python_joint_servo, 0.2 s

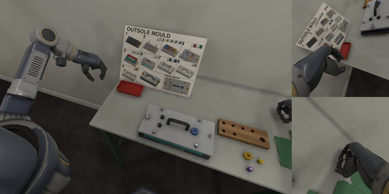R joints 47 75 -91 33 100 -43 -29, 668 -447 20, 0 0 -100, 99 14 0, 8, tips 18 30 106, 18 63 108, 6 44 66, -10 40 59, -21 40 53. L joints 72 64 -55 79 84 -91 -47, 486 401 163, 0 0 -100, -71 71 0, 24, tips 15 -27 125, 23 -66 125, 7 -66 125, -10 -40 66, -21 -39 59. Torso joints 571. Base. Camera 107 26 607, 60 22 -77, 34 -94 0
right.servo_j([0.813, 1.309, -1.583, 0.582, 1.743, -0.755, -0.514])
right.gripper.move(0.008)
right.move_thumb(0.018, 0.030, 0.106)
right.move_index(0.018, 0.063, 0.108)
right.move_middle(0.006, 0.044, 0.066)
right.move_ring(-0.010, 0.040, 0.059)
right.move_little(-0.021, 0.040, 0.053)
left.servo_j([1.251, 1.123, -0.953, 1.385, 1.466, -1.596, -0.817])
left.gripper.move(0.024)
left.move_thumb(0.015, -0.027, 0.125)
left.move_index(0.023, -0.066, 0.125)
left.move_middle(0.007, -0.066, 0.125)
left.move_ring(-0.010, -0.040, 0.066)
left.move_little(-0.021, -0.039, 0.059)
torso.move(0.571)
base.move(0.000, 0.000, 0.000)

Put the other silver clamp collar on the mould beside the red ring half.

right.servo_j([0.933, 1.360, -1.651, 0.865, 1.672, -0.754, -0.350])
right.gripper.move(0.000)
right.move_thumb(0.019, 0.040, 0.102)
right.move_index(0.020, 0.051, 0.103)
right.move_middle(0.006, 0.044, 0.064)
right.move_ring(-0.010, 0.041, 0.058)
right.move_little(-0.021, 0.041, 0.052)
left.move_little(-0.022, -0.039, 0.059)
